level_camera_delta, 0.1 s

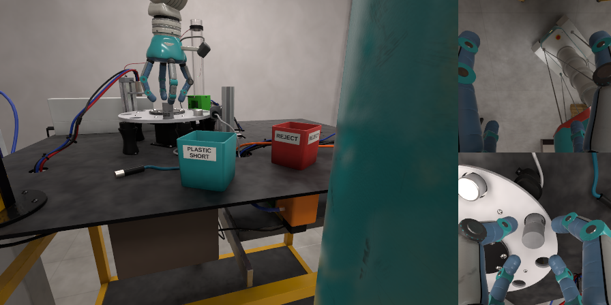R -145 27 526, -9 100 5, -87 -5 -49, 50, tips 0 -32 123, 31 0 123, 0 31 123, -31 0 123. L -294 -92 83, 0 100 0, 50 0 87, 126, tips 0 73 123, 73 0 123, 0 -73 123, -73 0 123. Camera 168, 0 30 96, 100 0 0

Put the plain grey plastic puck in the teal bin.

R500513501500500500501t500500500i500500500m500500500r500500500 L500512501500500500500
